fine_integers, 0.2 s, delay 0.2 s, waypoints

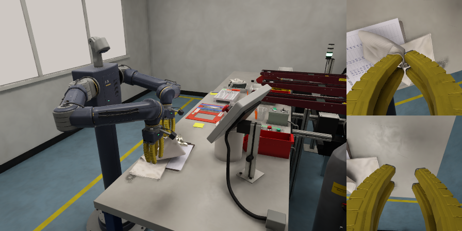R 597 -490 1069, 0 0 -100, -15 -99 0, 32. L 572 -226 1047, 14 -28 -95, -18 -95 25, 2. Camera 973 -1339 1661, -29 88 -38, 95 31 -3
59678,-49040,106891,-31287,2317,-28,3174,57190,-22599,104659,28497,-2377,2327,172

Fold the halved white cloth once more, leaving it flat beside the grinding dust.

58266,-55341,105031,-31307,1978,-39,3004,56974,-28993,101034,27136,-1802,3291,0
